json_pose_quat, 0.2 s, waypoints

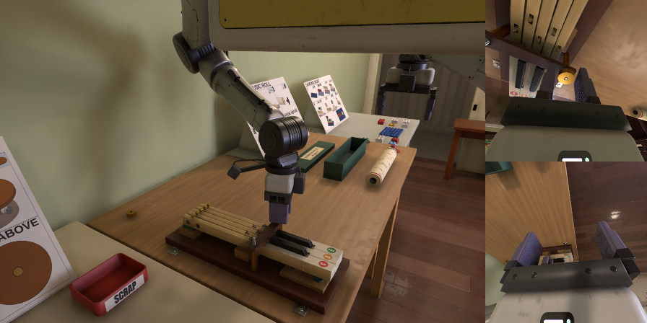R 517 24 270, 0 0 -100, 0 -100 0, 94. L 196 197 93, 0 0 -100, 96 29 0, 34. Camera -351 -65 455, 78 51 -37, 54 -84 -1
{"right": {"position": [0.517, 0.024, 0.270], "rotation": [0.000, 1.000, 0.000, 0.000], "gripper": 0.094}, "left": {"position": [0.196, 0.197, 0.093], "rotation": [0.000, 0.598, 0.802, 0.000], "gripper": 0.034}}

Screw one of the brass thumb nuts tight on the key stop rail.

{"left": {"position": [0.195, 0.197, 0.093], "rotation": [0.000, 0.492, 0.871, 0.000]}}
